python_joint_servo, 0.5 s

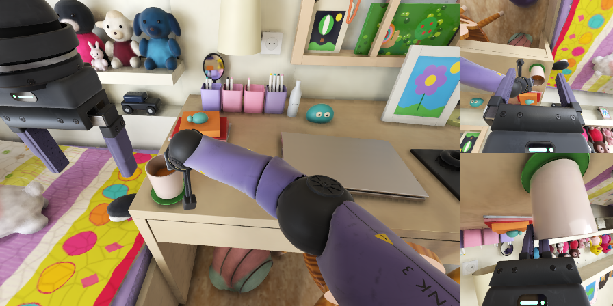R joints 84 -14 -88 45 -125 49 -139, 504 166 91, 56 36 -74, -50 87 5, 7. L joints -8 137 41 114 -41 86 -134, 282 167 298, 0 0 -100, 0 100 0, 68. Torso joints 330. Camera 135 9 445, 76 6 -65, 8 -100 0
right.servo_j([1.465, -0.252, -1.541, 0.785, -2.189, 0.851, -2.427])
right.gripper.move(0.007)
left.servo_j([-0.143, 2.398, 0.715, 1.988, -0.717, 1.507, -2.343])
left.gripper.move(0.068)
torso.move(0.330)

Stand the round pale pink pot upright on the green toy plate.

right.servo_j([1.451, -0.255, -1.548, 0.775, -2.194, 0.834, -2.425])
right.gripper.move(0.000)
